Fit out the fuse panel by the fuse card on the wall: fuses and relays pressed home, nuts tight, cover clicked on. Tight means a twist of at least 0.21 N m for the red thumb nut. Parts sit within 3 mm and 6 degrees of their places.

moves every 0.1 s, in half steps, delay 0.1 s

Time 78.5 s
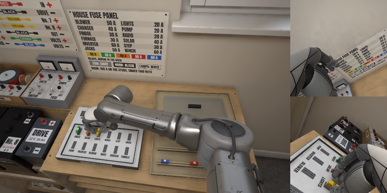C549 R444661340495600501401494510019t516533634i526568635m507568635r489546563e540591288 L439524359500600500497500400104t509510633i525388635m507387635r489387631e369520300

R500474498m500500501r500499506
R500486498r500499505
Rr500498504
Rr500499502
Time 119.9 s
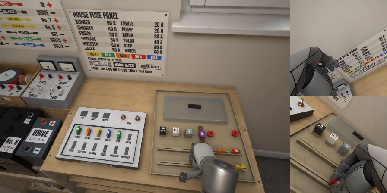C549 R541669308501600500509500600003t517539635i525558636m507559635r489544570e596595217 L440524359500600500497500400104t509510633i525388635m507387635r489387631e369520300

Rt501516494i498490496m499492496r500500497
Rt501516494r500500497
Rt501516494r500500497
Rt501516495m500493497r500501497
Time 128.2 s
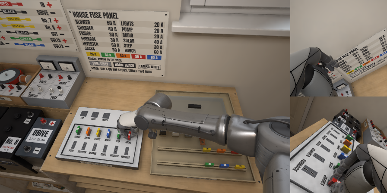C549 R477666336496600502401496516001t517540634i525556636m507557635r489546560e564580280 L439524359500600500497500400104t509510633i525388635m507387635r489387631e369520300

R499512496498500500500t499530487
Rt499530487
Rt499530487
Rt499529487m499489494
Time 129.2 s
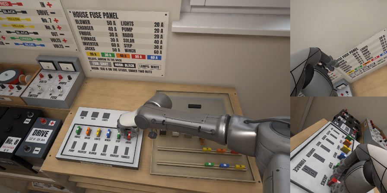C549 R478666336496600501401496516002t517539634i527557636m506558635r489546560e564580280 L439524359500600500497500400104t509510633i525388635m507387635r489387631e369520300

R499496496t496518494m500493497
Rt496518494i497489496
R499496496t496518494
Rt496518494m500494497
Rt496516495i498490496
Rt498507498i499495498m500497499
Rt500500499i500499500m499500500
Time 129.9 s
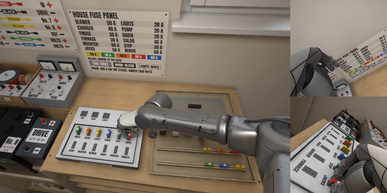C549 R478666336496600501401496516002t517539635i525557636m508558635r489546560e564580280 L439524359500600500497500400104t509510633i525388635m507387635r489387631e369520300

Rt500500499i500501500
Rt500500499m500501500
R499492496t500499500i500501500
R499486496t500499500i500502499m500502499
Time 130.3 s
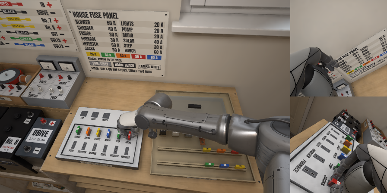C549 R478666336496600501401496516006t516537634i525559636m507560636r489546560e564579280 L439524359500600500497500400104t509510633i525388635m507387635r489387631e369520300

R497476497t499495500i500508500m500507499r500499502
R500470498t499492500i500513500m500510499r500499506
R500466498t499494500i500509500m500507500r500499507
R500464498t500499500i500503499r500499506
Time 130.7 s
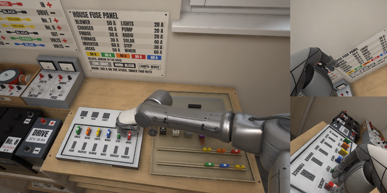C549 R478661335496600501401496516021t515531634i525569636m507568635r489545564e566577280 L439524359500600500497500400104t509510633i525388635m507387635r489387631e369520300

R498474499t500502500r500499505
R499488496t500503500r500499504
Rr500499503
R500498498
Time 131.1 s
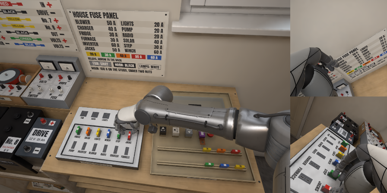C549 R478657335496600501401496516021t515532634i525569635m507569635r489544570e567575280 L439524359500600500497500400104t509510633i525388635m507387635r489387631e369520300

Rt500499500i500501500m500501500
R505496497500504498500
R513492493501508498500
R527486491501516496500t500497500i500503500m500503500e522482488
R543482489500522494500
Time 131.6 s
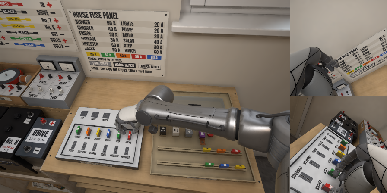C549 R479656335497600501402497519022t515531634i525570635m507570635r489543571e568574279 L439524359500600500497500400104t509510633i525388635m507387635r489387631e369520300

R555482488499528494500
R556488486499532496500
R557496488500534498500
R557500490500536500500
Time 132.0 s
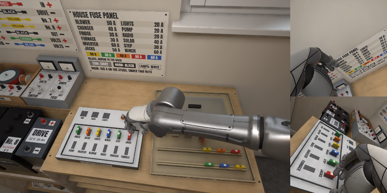C549 R490653333501600501408501538027t515529634i525573635m507573635r489543571e577571272 L439524359500600500497500400104t509510633i525388635m507387635r489387631e369520300

R559500489500536500500
R561498487500536500500
R561500487500538500500
R558500485502540500500
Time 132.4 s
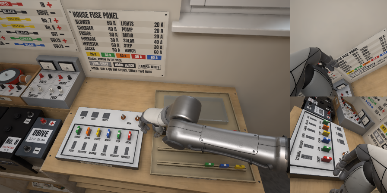C549 R503653331501600500421501561028t515529634i525573635m507573635r489543571e586574261 L439524359500600500497500400104t509510633i525388635m507387635r489387631e369520300

R559500487502540500500
R561504487500538500500
R561504487500538498500
R559504487500536498500
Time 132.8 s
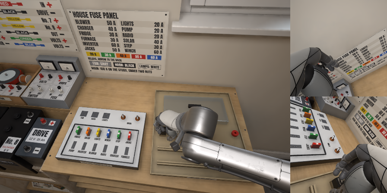C549 R516653329501600500442501581028t515529634i525573635m507573635r489543571e592578249 L440524359500600500497500400104t509510633i525388635m507387635r489387631e369520300

R559502487502536500500
R559500487502536500500
R557500488500534498500
R554500486500532498500
